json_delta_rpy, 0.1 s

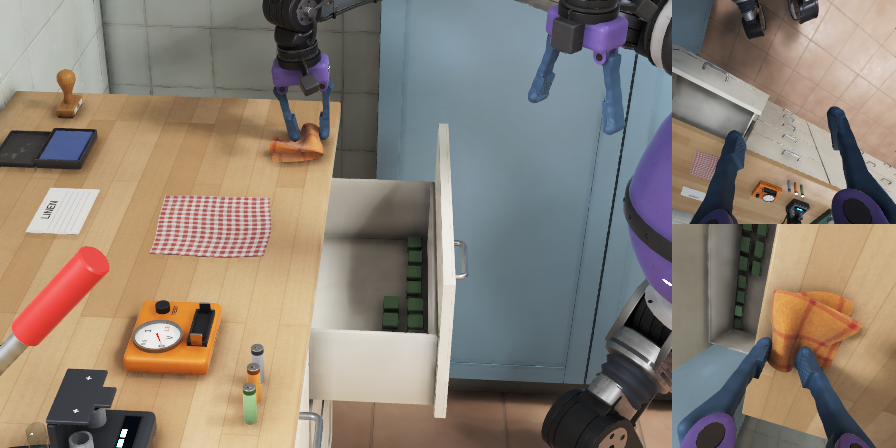R 435 -572 282, -9 8 -99, 70 -70 -12, 31. L 441 -59 512, 0 0 -100, 0 100 0, 100. Camera 1480 675 1103, -56 -64 -52, -75 66 1

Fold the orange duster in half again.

{"right": {"position": {"x": 0.1, "y": 0.1, "z": 0.0}, "grip": 0.30}, "left": {"position": {"x": 0.0, "y": 0.1, "z": 0.0}}}
